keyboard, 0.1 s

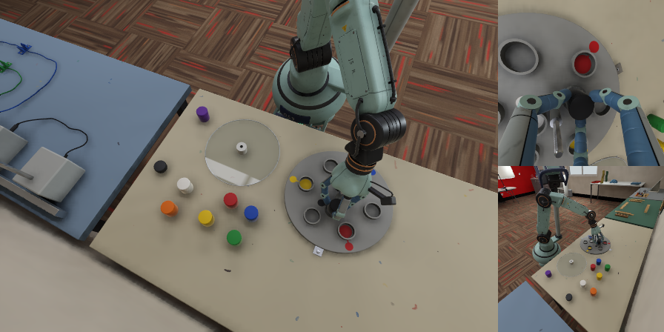R 194 655 178, -13 92 -36, -97 -20 -16, 34, tips 0 -25 146, 19 11 145, -24 13 146. Base. Camera 703, -5 91 42, 100 6 0

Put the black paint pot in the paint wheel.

> f2 x15 thumb 0 -1 0 index 2 1 1 middle -2 1 1
